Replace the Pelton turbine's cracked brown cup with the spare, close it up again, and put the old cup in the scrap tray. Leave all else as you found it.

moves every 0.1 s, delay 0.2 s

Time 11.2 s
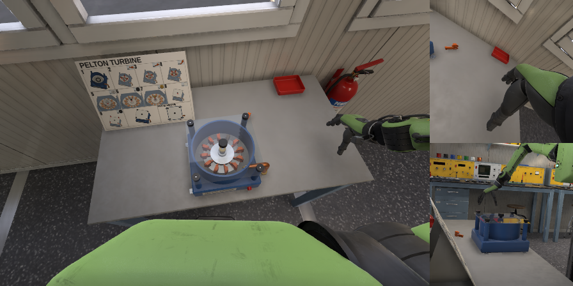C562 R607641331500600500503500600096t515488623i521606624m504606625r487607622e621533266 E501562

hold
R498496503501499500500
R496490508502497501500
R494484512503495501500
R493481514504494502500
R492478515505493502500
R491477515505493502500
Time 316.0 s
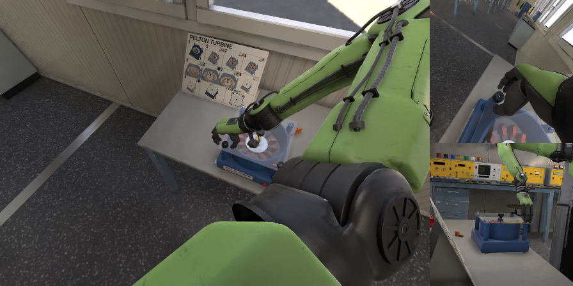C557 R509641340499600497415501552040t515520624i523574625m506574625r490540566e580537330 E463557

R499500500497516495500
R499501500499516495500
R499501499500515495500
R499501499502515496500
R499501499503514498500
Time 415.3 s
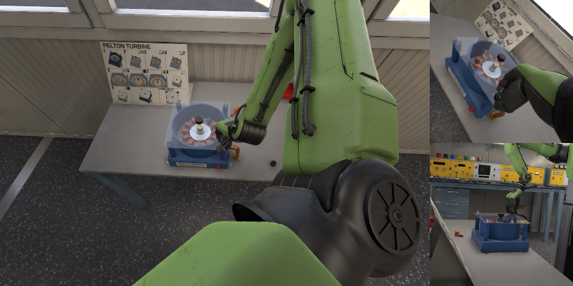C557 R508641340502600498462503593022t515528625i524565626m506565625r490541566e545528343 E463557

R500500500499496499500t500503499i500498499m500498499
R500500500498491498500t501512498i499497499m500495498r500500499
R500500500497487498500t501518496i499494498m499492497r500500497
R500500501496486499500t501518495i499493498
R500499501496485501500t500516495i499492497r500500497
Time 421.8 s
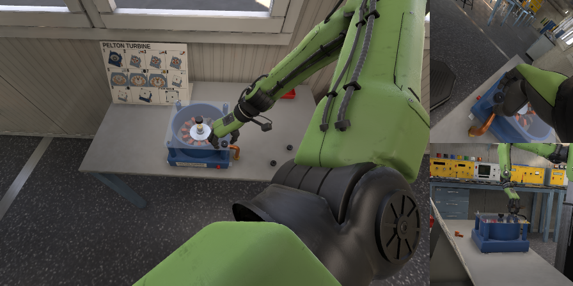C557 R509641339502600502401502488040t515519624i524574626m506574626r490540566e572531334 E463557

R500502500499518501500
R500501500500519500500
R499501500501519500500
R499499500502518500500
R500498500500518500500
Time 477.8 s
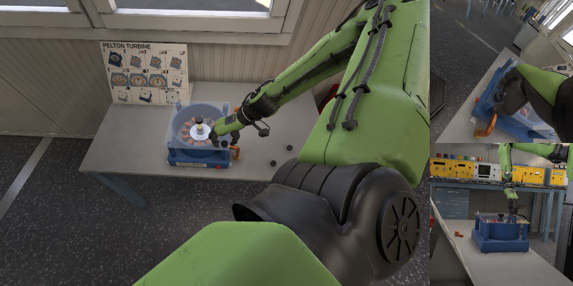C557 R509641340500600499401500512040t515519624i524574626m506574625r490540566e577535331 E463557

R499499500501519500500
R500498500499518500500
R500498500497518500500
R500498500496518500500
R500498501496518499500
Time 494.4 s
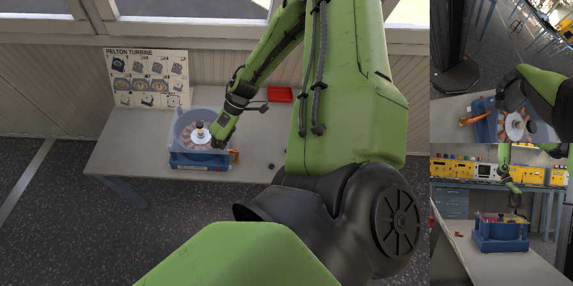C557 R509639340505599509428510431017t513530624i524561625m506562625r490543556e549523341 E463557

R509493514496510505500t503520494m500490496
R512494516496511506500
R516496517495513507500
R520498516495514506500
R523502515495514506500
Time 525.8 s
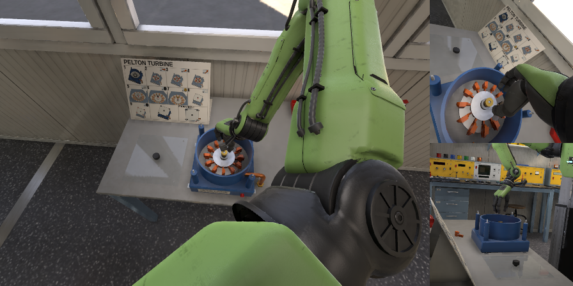C557 R509641340505600496455505589045t515517624i524576625m506577625r490540566e549528342 E463557

hold
hold
R500503500e498503501
R500509500e498509501
R500517500e497517501
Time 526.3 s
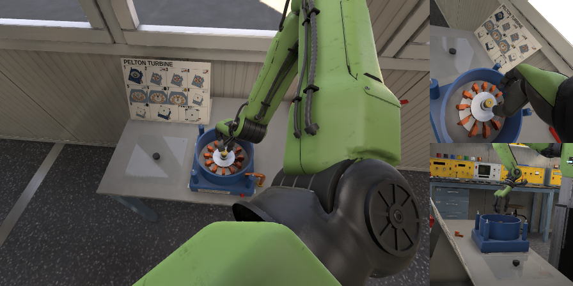C557 R509641340504600497459504591044t515517624i524576626m506576625r490540566e547528343 E463557

R500524500e493522501
R500527500e491525502
R500526499e494524501
R500521499e503522499
R501513499e509516498
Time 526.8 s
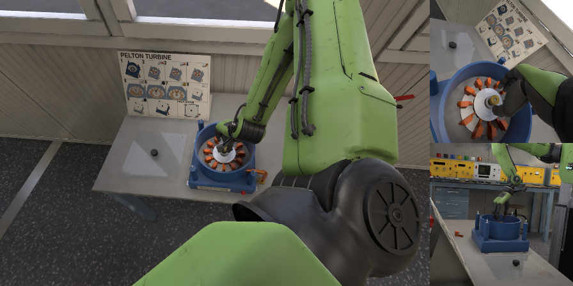C557 R509643340504600497459505591044t515517624i524576626m506576625r490540566e544528343 E463557

hold
hold
hold
hold
hold
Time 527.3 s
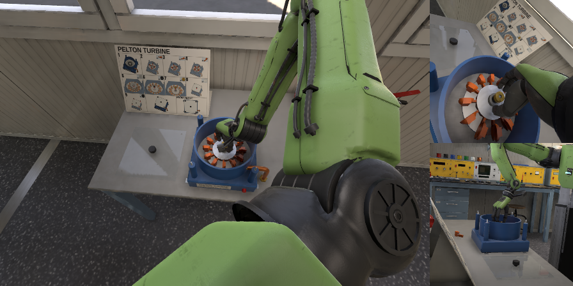C557 R509641340504600497459504591044t515517624i524576626m506576625r490540566e547528343 E463557

hold
R500500500t500504500i500495499m500497500
Ri500494499m500496500
Rt500504501i500494500m500496501
Rt500503500i500496500m500496500
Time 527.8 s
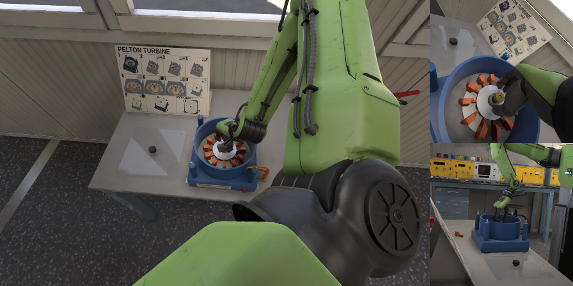C557 R509642340504600497459505591038t515520624i524572625m506574625r490540566e547528343 E463557

Rt500504500i500496500m500495500
Rt500505500i500495500m500495500
Rm500495500
Rt500504500i500496500m500495500
Rt500505500i500495500m500495500
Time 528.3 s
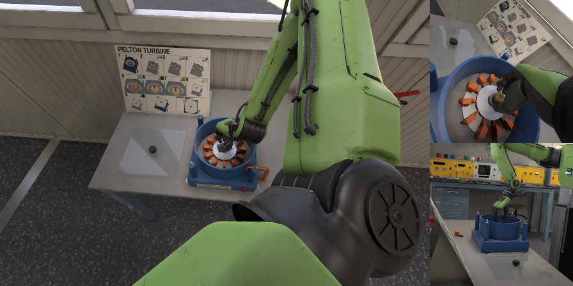C557 R509642340504600497459504591025t515526624i524565625m506567625r490540566e547528343 E463557

Ri500495500m500495500
Rt500501500i500499500m500499500
Rt501511497i499495498m500495498r500501499
Rt502521492i498490496m500491495r500500497
Rt503528489i498486495m499487494
Rr500500497
R499499500499495499500i497486495m500486494r500500497
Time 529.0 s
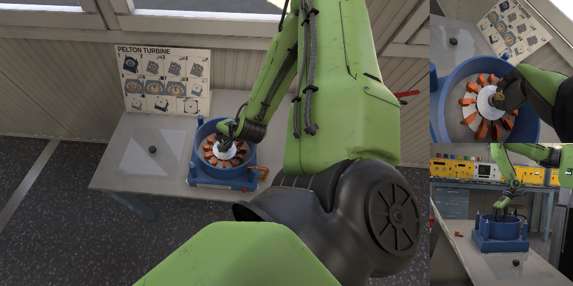C557 R509642340504600497459505591018t515530624i524562625m506562625r490540564e547528343 E463557

R499499501497490499500
R500499501496487499500t502524492i497488496m500488495r500500497
R500499500496486500500t501522493i498489497m499490496
R500499500497485502500t500521493i498489497m499491496r500501497
R500499500497484503500t499524492i498488496m500490496
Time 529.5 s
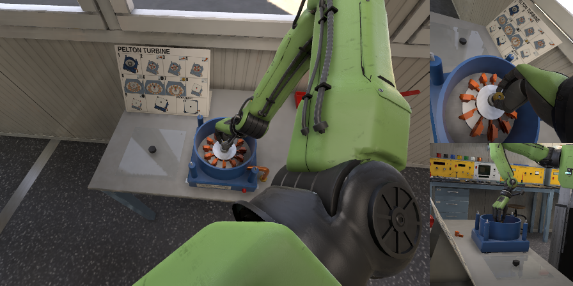C557 R509641340506600493444509582017t517530624i524562625m506561625r490540559e557528340 E463557

R501499500499484504500t499525491i498487495m500489495
R500499499501483505500t500527489i498485494m500487494r500501499
R500499499503483505500t499527489
R500499499504483504500r500501499
R499500499505483502500r499501499
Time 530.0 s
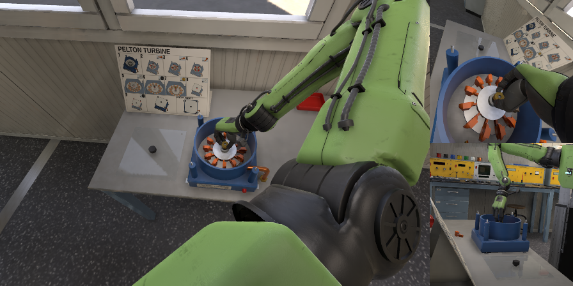C557 R509641340502600493423506564017t517531624i524562625m505562625r490542557e573533333 E463557

R499500499505482500500
R499501500503481499500
R499502500502481499500
R499502501500482500500
R500501501498482501500
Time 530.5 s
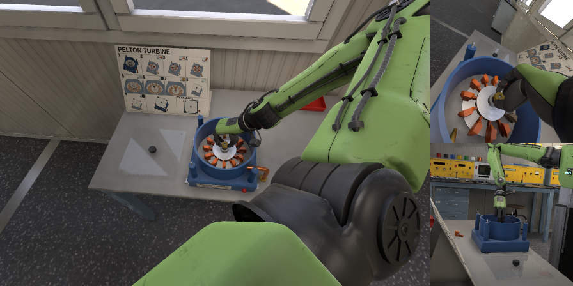C557 R509642340501600501405500533016t516531624i524562625m505561625r489543556e580537330 E463557

R500500501498481501500
R500499500500481500500
R500499500502482498500
R500499500503482497500
R500498499503482497500
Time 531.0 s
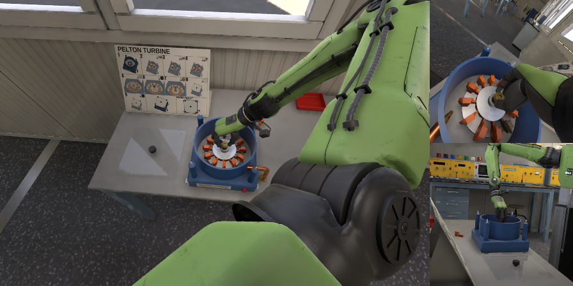C557 R509641339501600501400501499016t516531624i524561625m505561625r489543556e574533333 E463557

R499498500503482498500
R499499500502482498500
R499499500502483497500
R499498500502483497500
R499498499502483497500
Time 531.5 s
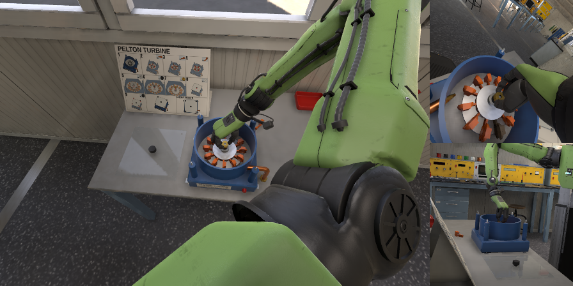C557 R510641339504600506406506467016t516531624i524562625m505562625r489543556e564528337 E463557

R499499499501484497500
R499499499501484498500
R499499500500485498500
R500499500500486498500
R500500499500486498500
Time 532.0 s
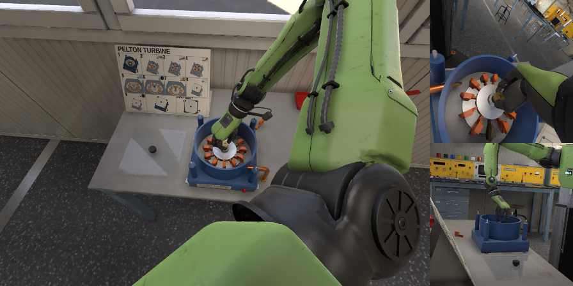C557 R510641339505599509420510441016t515531624i524562625m505562625r489543556e554525340 E463557

R500500499499487499500
hold
R500500499500498500500t500519494i497490497m501490495r500501500
Rt501521493i497489497m501489495
Rt501518494i498490497m501490496
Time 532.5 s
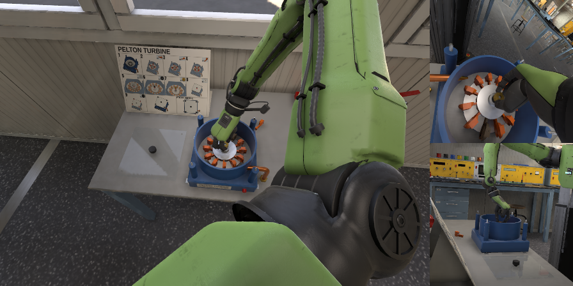C557 R510641339505599510431510429017t514531624i524562625m505562625r489543556e547524341 E463557

R499500500t501515495i499492497m500492496
Rt501505499i500497499m500497499
Rt500499500i500501500m499501500
Rt500498500i499503500m500502500
Rt500497500i499504500m500503500
Rt500497500i500504500m500504500
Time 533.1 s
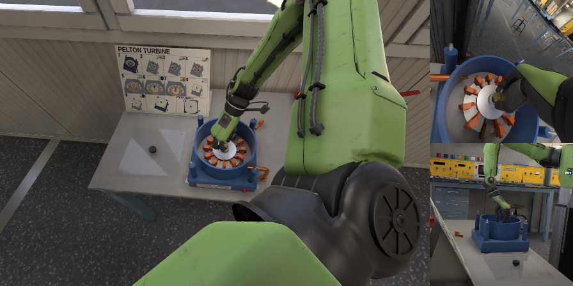C557 R510641339505599510431511429020t514528624i524563625m506564626r489544556e547524341 E463557

Rt501491500i500510500m500510500r500498504
Rt501493500i500508500m500508500r500499505
Rt501495500r500499505
Rr501499505
Rr501499504
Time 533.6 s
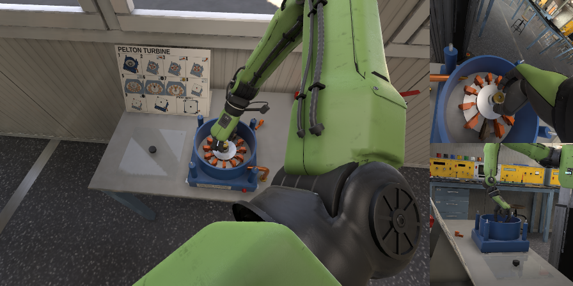C557 R510641339505599510431511429039t514520624i524574625m506574626r489542560e547524341 E463557

R500500500500505500500r500499504
R500500500500511501500r500499503
R500500499500514501500
R500500500500514501500
R500500500500515502500
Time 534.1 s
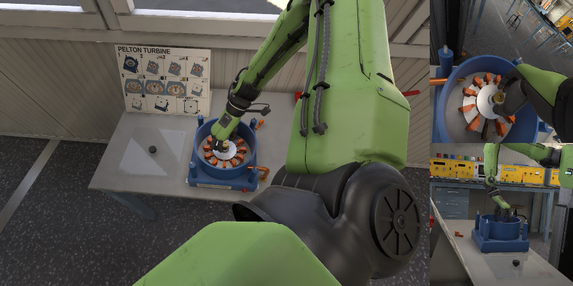C557 R510641339506599509422510438040t515519624i524574625m506574626r490540566e552524340 E463557

R500500499500515502500
R500500500500516502500
R500500500499517502500
R500500500498517502500
R500500500498517503500
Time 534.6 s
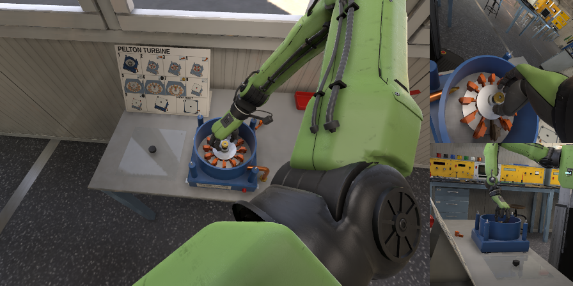C557 R510641339505600507408507463040t515519624i524574625m506574626r490540566e562527338 E463557

R500500501498517503500
R501500501497518503500
R500501501497518502500
R500501500497518502500
R499501500498518502500
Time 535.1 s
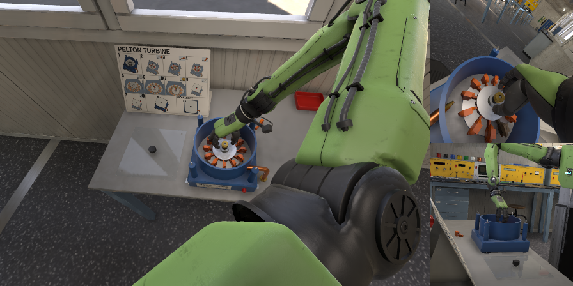C557 R509641339502600501400502494040t515519624i524574625m506574626r490540566e572532334 E463557

R500501500499518501500
R500501500501519500500
R499500500502519499500
R499499499501518500500
R500498499499518500500
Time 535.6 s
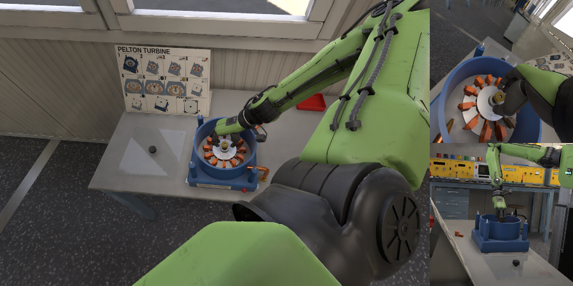C557 R509642340500600500404500528040t515519624i524574625m506574626r490540566e579536330 E463557

R500498500498518500500
R500499501497518500500
R500499501496517499500
R500499501495517498500
R499500501496517496500
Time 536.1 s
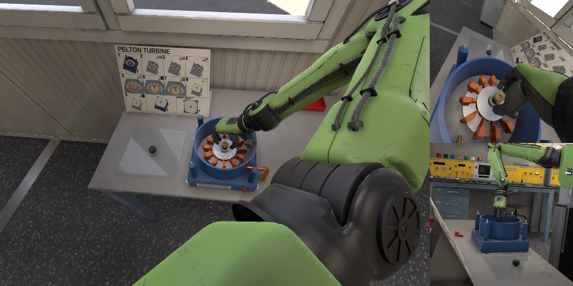C557 R509641340500600496418503558040t515519624i524574625m506574626r490540566e579536330 E463557

R499501500498517495500
R499500500500516495500
R499500500502515496500
R499500499503515498500
R499500499503515499500
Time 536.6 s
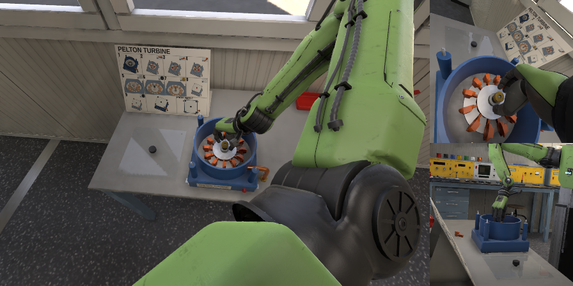C557 R509641340505600492439509579040t515519624i524574625m506574626r490540566e561529338 E463557

R499500499504514500500
R500501499504512501500
R500501499502507501500
hold
hold
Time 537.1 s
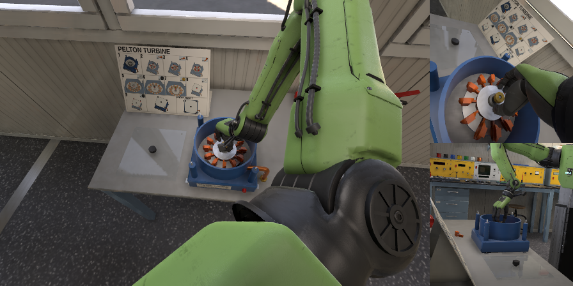C557 R509641340504600497459504591040t515519624i524574625m506574626r490540566e547528342 E463557

Rt500504500i500496500m500495500
Rt500505500i500495500
Rt500505500i500495500m501494500
Rt500504500i500495500m501494500
Rt500504500i500495500m500494500
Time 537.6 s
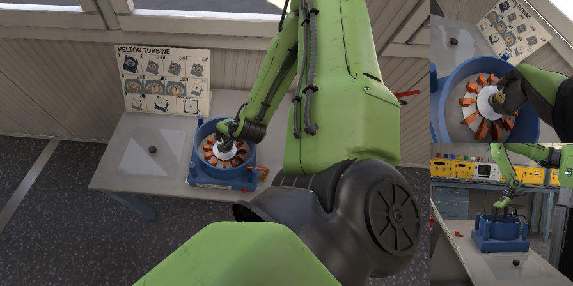C557 R509641340504600497459504591031t515524624i524569625m506569626r490540566e547528343 E463557

Rt500504500i500495500m500494500
Rt500504500i500495500m500494500
Rt500505500i500495500m500499499
Rt500504499i500498499m500497498
R500500500498495499500t501512497i499495498m499493497r500500498
R500500500497490499500t502515495i498493497m499491496r500500497
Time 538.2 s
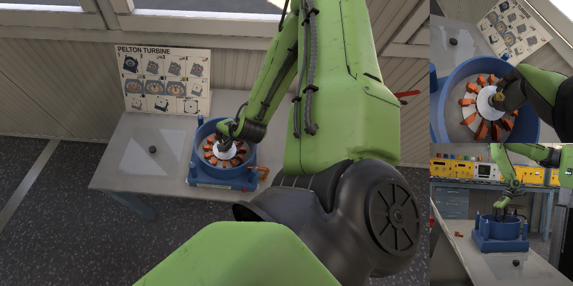C557 R509641340504600497459504591021t515528625i524563626m507564626r490540566e547528342 E463557

R500499501497487499500
R500499500497486500500t501515496i499492498m500491497r500500497
R500499500497485502500t500514496r500500497
R500499500497484503500t499516495i499491498m500491497
R501499499499484505500t498514496i499492498m500492497r500500497
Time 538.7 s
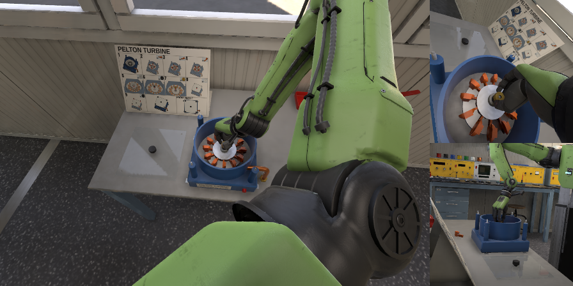C557 R509641340506600493442509581018t517529624i524563625m506562625r490540562e561529338 E463557

R501499499501484505500t498516495
R501499499503483505500t498517494i498491497m500491496r500501497
R500500499504482504500t498519493i498489496m500489495
R499500499505482502500t499520493r500501498
R499500498505482500500r500501498
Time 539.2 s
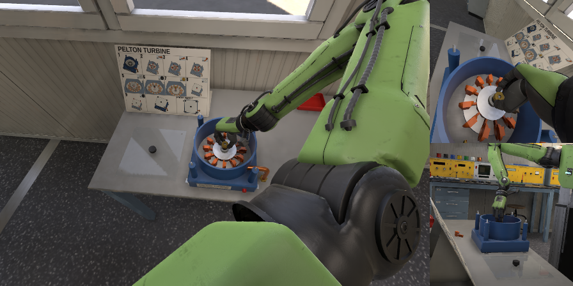C557 R509641340500600495419503559017t516530624i524563626m506562626r490541558e579536330 E463557

R499501499504482499500t499519494m499488495r500501499
R499501499502482499500t498513496i498493497m499491496r500501499
R499501500499482500500i498493498
R500501501498482501500m500492497
R500500501499481501500t500517495i499492498m500491497r500501500
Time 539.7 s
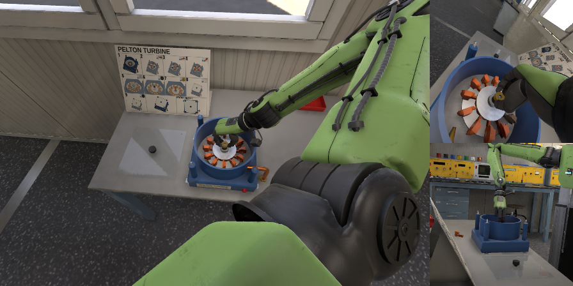C557 R509642340501600501405500530017t515530624i524562625m506562626r490542556e579536330 E463557

R501499500500481500500t500519494m500491496
R501499500501482498500t500521493i498490496m500489495
R500499499502482497500t500517495i498492497m500490496
R499499499503482497500t499514496m500491496
R500499499503482498500t499513496i498493498
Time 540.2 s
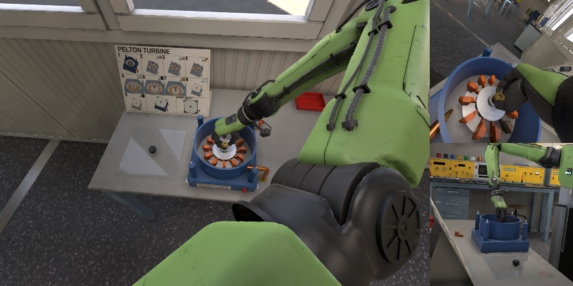C557 R510641339501600501400501496017t515530624i524562625m506562626r490543556e572532334 E463557

R500499499503482498500t500515496i498492498
R499499499503482497500t500517495i498491497m499489495
R499499500502483497500t501518494i498489497m499488495
R499499500501484498500t501520493i498489496
R500499500501484498500m500488495
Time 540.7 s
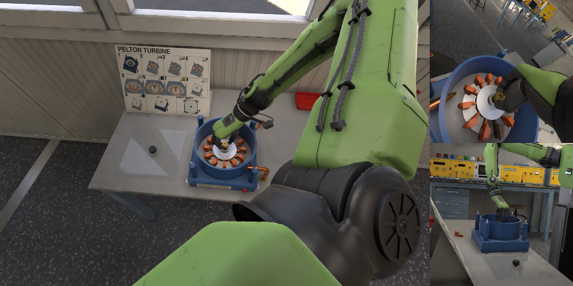C557 R510641339505600507407507464018t515530624i524562625m506563626r490543556e562527338 E463557

R500499500501484498500
R500500500500485498500t500517494i499490497m500489495
R499500500500486498500t500519493i498489496m500487494
R500500500500486498500t500519494
R500500500500487499500t500516495i498491497m500490496
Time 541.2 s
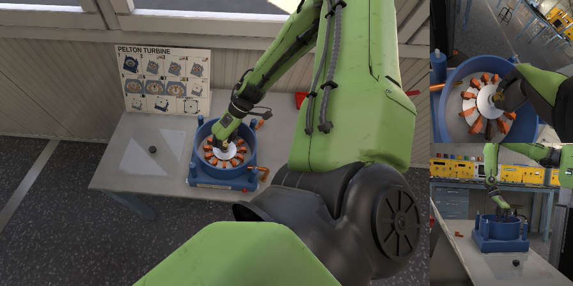C557 R510641339505599509421510439017t515530624i524562625m506562626r490543556e552525340 E463557

R500500500500492499500t500514496i499492498
Rt500516495i499491498
R500500500500500500500t500514496i499493498m500491497
Rt500516495i498492497m500490496
Rt500513496i499493498m500492497
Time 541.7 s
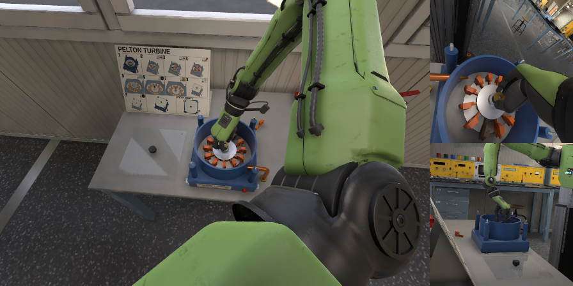C557 R510641339505599510431511428018t514530624i524562625m506562626r490543556e547524341 E463557

Rt500504499i500498500m500497499
Rt500499500i500501500m500501500
Rt500498500i500502500m500502500
Rt500497500i500503500m500503500
Rt500496500i500504500m500504500
Rt500492500i500510500m500511499r500498504
Rt501494500m500509499r500497506
Rm500505499r500497507
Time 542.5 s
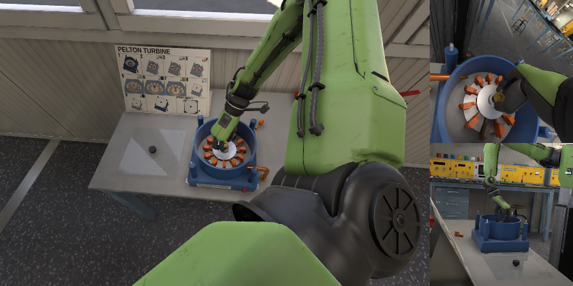C557 R510641339505599510431511428027t514525624i524567626m506567626r490543556e547524341 E463557

Rr500499506
R500500500500501500500t500499500
R499499500500506500500
R499499500500511501500r500500501
R500499499500513501500r500500501
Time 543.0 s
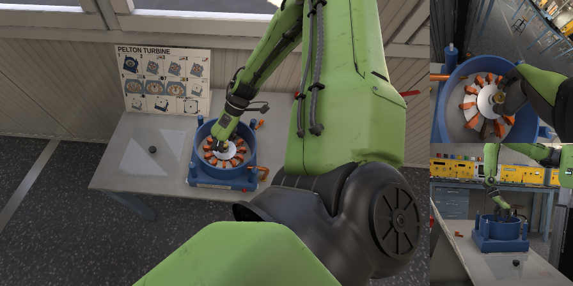C557 R510641339505599510430511429040t515520624i524574626m506574625r490540565e548524341 E463557

R500500500500514501500
R500500500500515502500
R500500500500516502500
R500499500500516502500
R500500500499516502500
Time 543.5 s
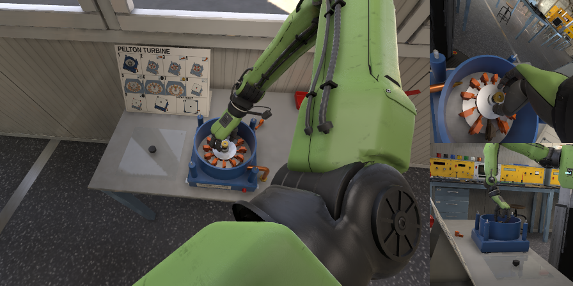C557 R510641339505600508414509449040t515520624i524574626m506574625r490540566e558526339 E463557

R500500500498517502500
R500500500498517503500
R500500500498517503500
R500500500497518503500
R500501500497518503500
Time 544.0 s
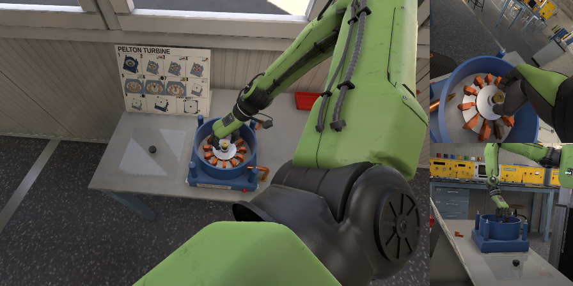C557 R510641339503600505403504477040t515520624i524574626m506574625r490540566e569530335 E463557

R500501501497518502500
R500502501498518501500
R499502500499519501500
R499501499501519500500
R500500499502518499500
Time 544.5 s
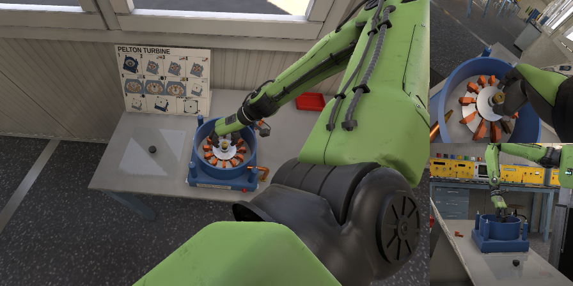C557 R509642340500600499401500511040t515520624i524574626m506574625r490540566e577535331 E463557

R501499499501518500500
R500498500499518500500
R500498501497518500500
R500498501496518500500
R500499501496518499500
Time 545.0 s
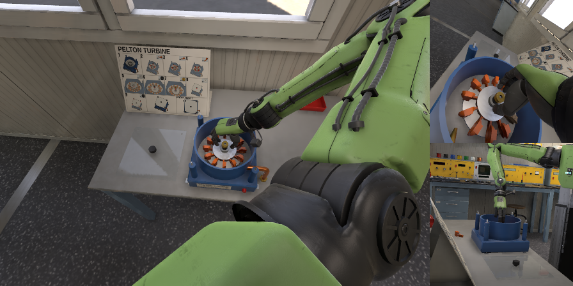C557 R509641340500600499410501543040t515520624i524574626m506574625r490540566e580537330 E463557

R500499501496517498500
R499500500497517496500
R499500500498516495500
R498501500500516495500
R499501500502516496500
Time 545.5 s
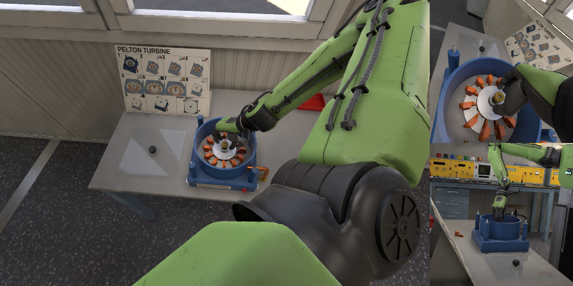C557 R509641340503600492429507570040t515520624i524574626m506574625r490540566e569531335 E463557

R499501499503515498500
R499501499503514499500
R499500499504513500500
R500500500504512501500
R500500500503508501500
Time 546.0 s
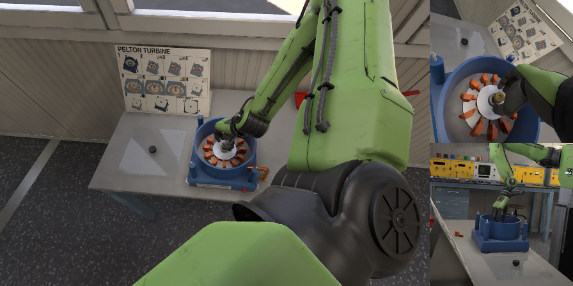C557 R509641340505600494451508587040t515520624i524574626m506574625r490540566e550528342 E463557

hold
hold
Rt500504500i499495500m500496500
Rt500505500i499494500
Ri500494500m500496500
